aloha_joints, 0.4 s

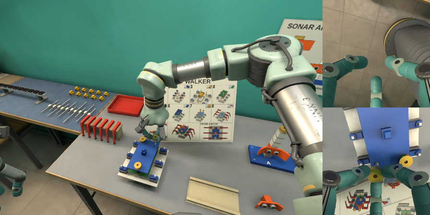R joints 106 22 -113 96 -101 86 -155, 506 -90 151, 0 0 -100, 94 33 0, 18, tips 0 -19 146, 15 8 146, -14 8 146. L joints 133 62 -124 134 -102 97 -40, 343 290 225, 0 -1 -100, 25 -97 1, 30, tips 0 24 147, 20 -12 146, -20 -11 146. Torso joints 354. Base. Head -13 38. Camera 110 -18 602, 76 -18 -62, -23 -97 0
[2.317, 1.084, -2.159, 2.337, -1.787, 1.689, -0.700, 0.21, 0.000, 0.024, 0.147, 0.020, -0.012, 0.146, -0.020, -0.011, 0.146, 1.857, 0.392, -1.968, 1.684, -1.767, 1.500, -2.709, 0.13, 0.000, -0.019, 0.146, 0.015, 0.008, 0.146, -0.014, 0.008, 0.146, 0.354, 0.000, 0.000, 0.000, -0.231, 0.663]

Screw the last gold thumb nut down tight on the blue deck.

[2.317, 1.084, -2.159, 2.338, -1.787, 1.689, -0.699, 0.22, 0.000, 0.024, 0.147, 0.021, -0.013, 0.147, -0.020, -0.011, 0.147, 1.823, 0.375, -1.992, 1.664, -1.799, 1.475, -2.709, 0.02, 0.000, -0.009, 0.142, 0.004, 0.001, 0.140, -0.005, 0.001, 0.141, 0.354, 0.000, 0.000, 0.000, -0.233, 0.663]
